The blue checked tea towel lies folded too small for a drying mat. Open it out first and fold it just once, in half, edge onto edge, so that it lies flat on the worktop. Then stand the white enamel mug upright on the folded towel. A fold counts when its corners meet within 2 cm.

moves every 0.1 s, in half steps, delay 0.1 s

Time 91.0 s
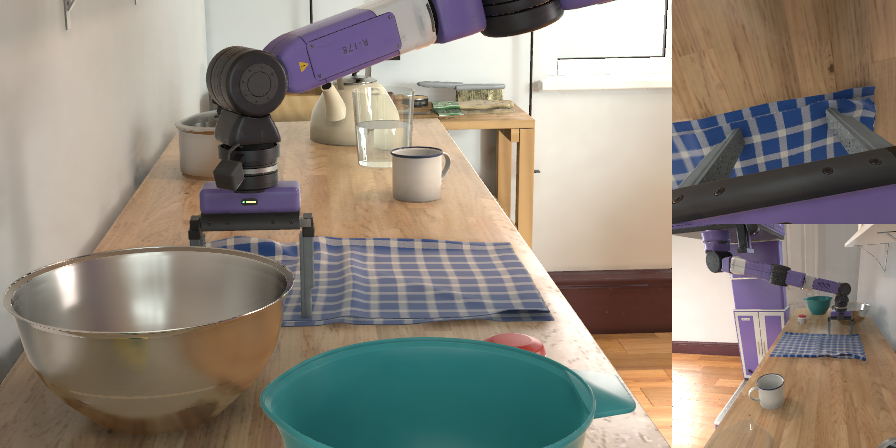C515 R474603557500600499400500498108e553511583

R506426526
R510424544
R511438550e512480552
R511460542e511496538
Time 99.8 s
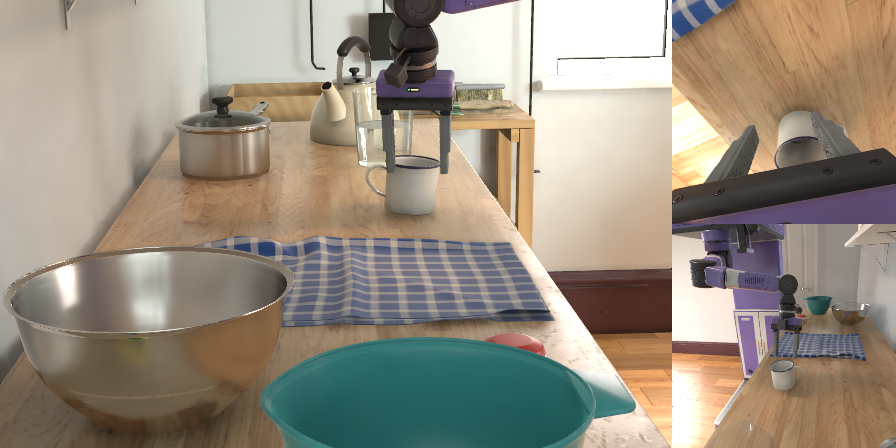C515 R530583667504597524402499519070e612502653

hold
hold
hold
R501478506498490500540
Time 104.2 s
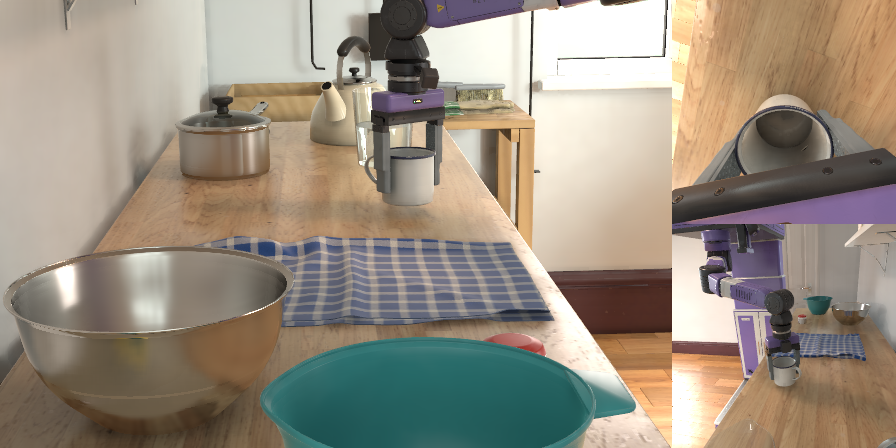C515 R528591680500600500416500445086e607507651

R496460413
R497476403e521498507
R498486399
R496492398
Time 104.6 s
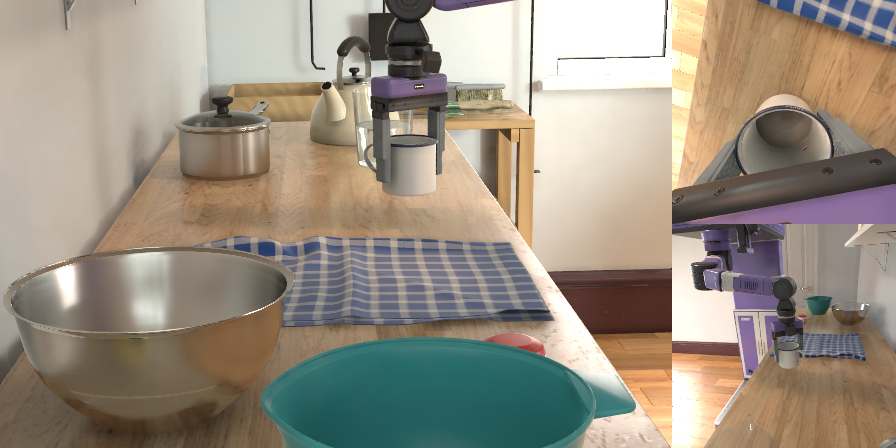C515 R527585663500600500416500445086e611504653

R496496398
R496496398
R496496398
R496494398
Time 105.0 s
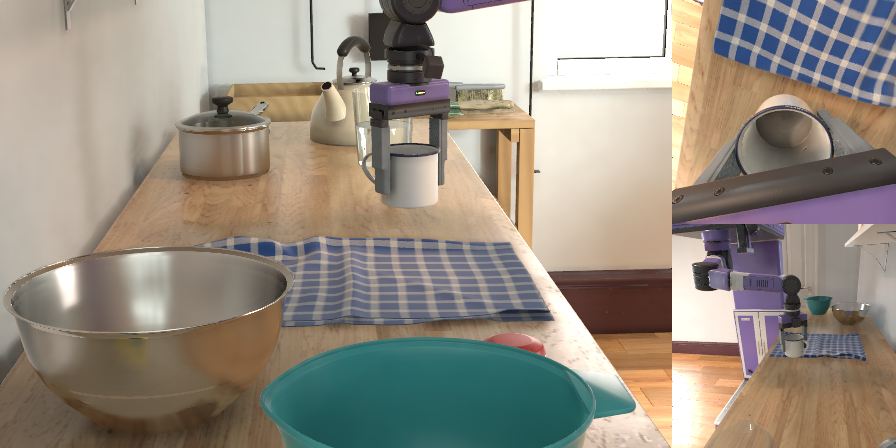C515 R525585638500600500416500445086e609505652

R495494400
R496496398
R498498399e467514482
R498498399
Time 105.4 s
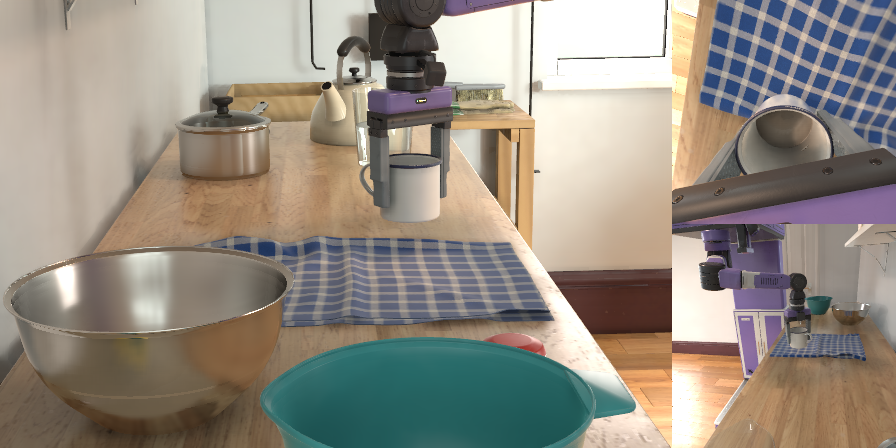C515 R524585616500600500416500445086e602506649

R495504400
R496512404
R497530411
R498544423
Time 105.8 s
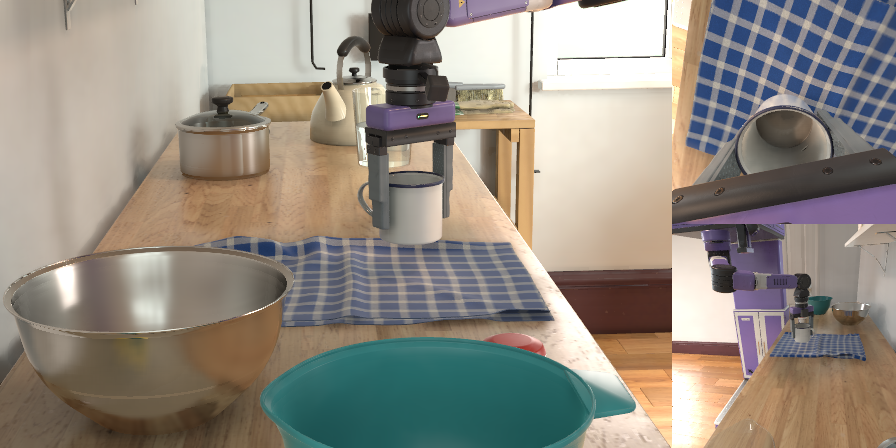C515 R523589596500600500416500445086e593510643

R500542451
R500528482
R501516494
R502508499
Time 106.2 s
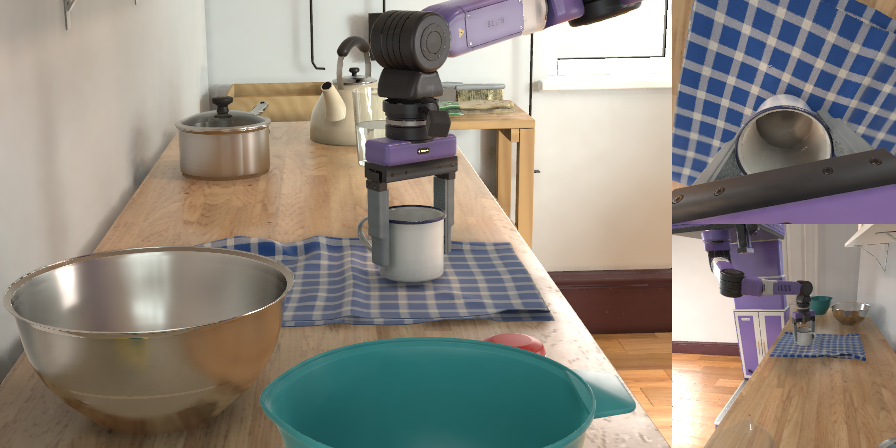C515 R523596590500600500416500445086e590514640

R502502500
hold
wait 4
R502498499
hold
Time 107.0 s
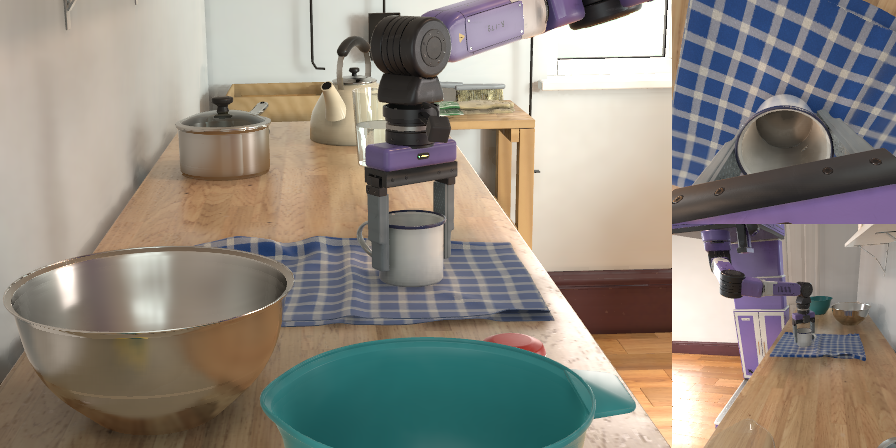C515 R522597590500600500416500445086e590514639

hold
hold
hold
R502500500500500500524
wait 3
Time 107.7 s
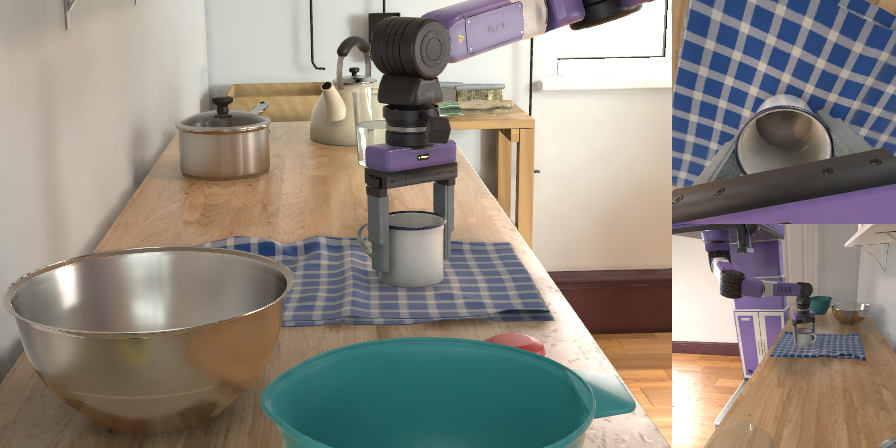C515 R523598590500600500416500445105e590515639

R502494499
R502472499
R502444499e502478509
R502420500e500466510
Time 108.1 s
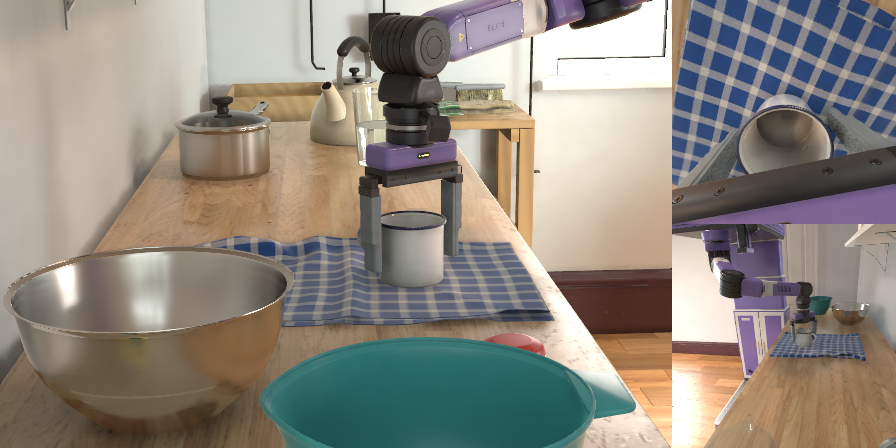C515 R523594590500600500416500445110e591512640

R506406501
R514406520
R527418540
R539436559
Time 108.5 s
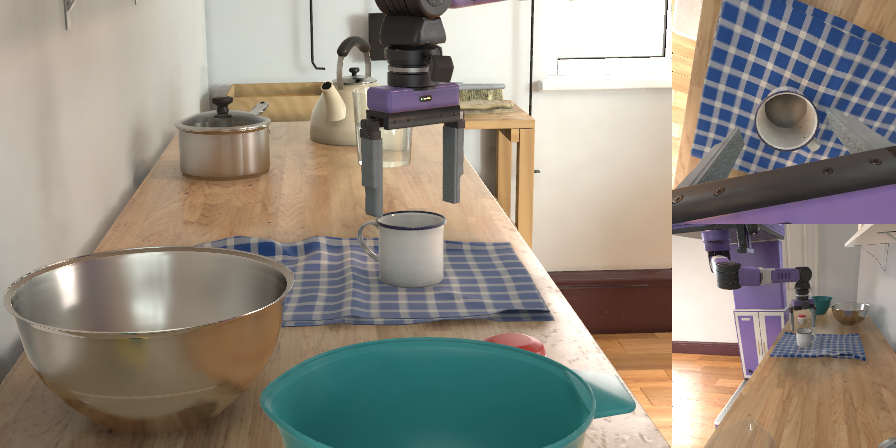C515 R524575593500600500416500445110e594502645

R548452573
R551466580
R551478578
R544486566e566496526
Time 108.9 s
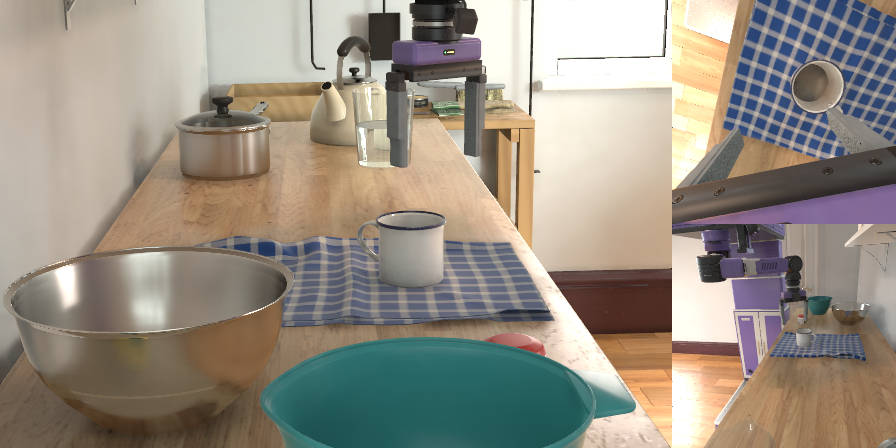C515 R533567606500600500416500445110e606497651

R531492549e546506515
R517498525e523502508
hold
hold
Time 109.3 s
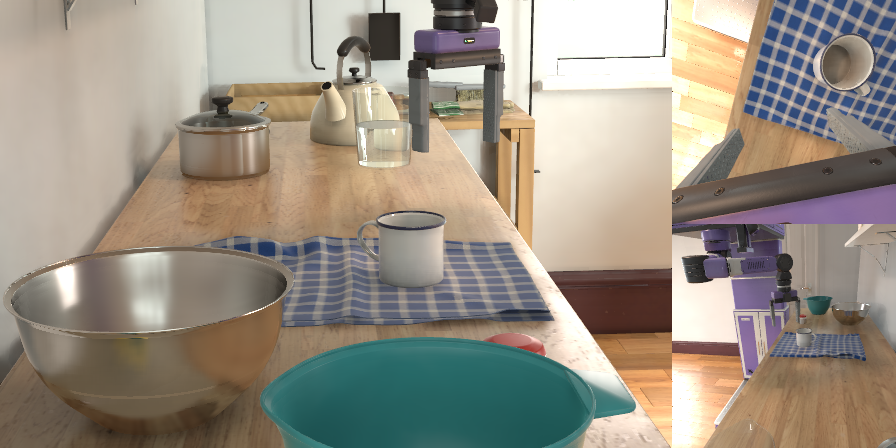C515 R540566617500600499416500445110e616497655

hold
hold
R502496499
hold
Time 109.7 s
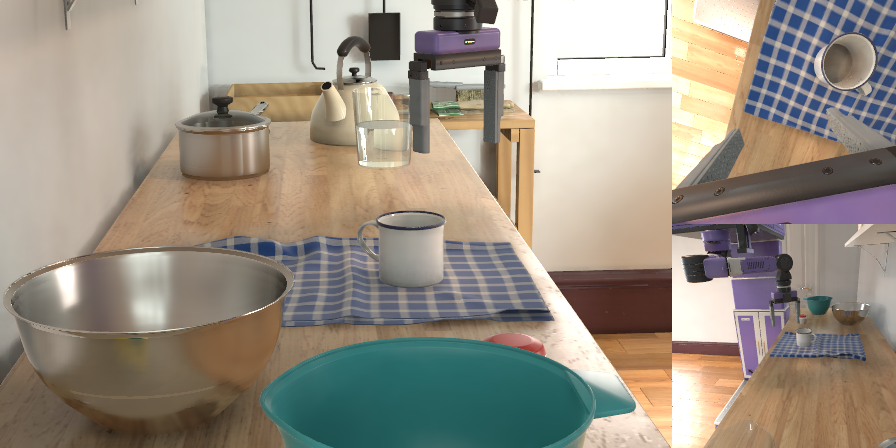C515 R540565617500600500416500445110e616497655

hold
hold
hold
hold
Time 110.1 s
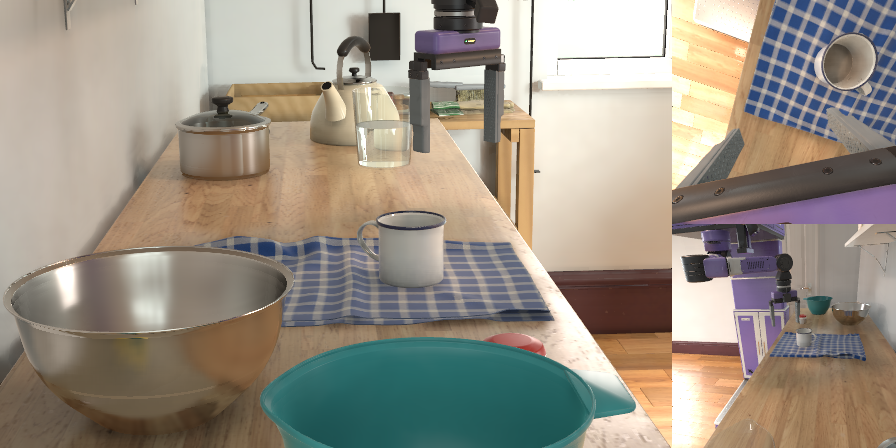C515 R540565617500600500416500445110e616497655

hold
hold
hold
hold
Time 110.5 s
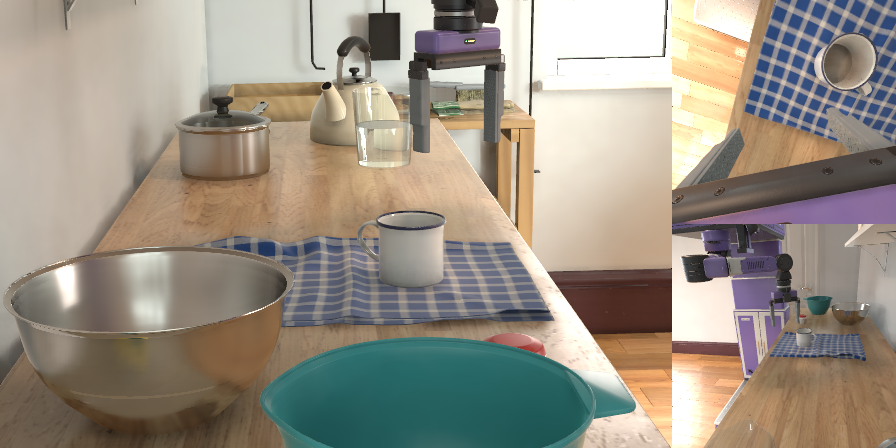C515 R540565617500600500416500445110e616497655

done
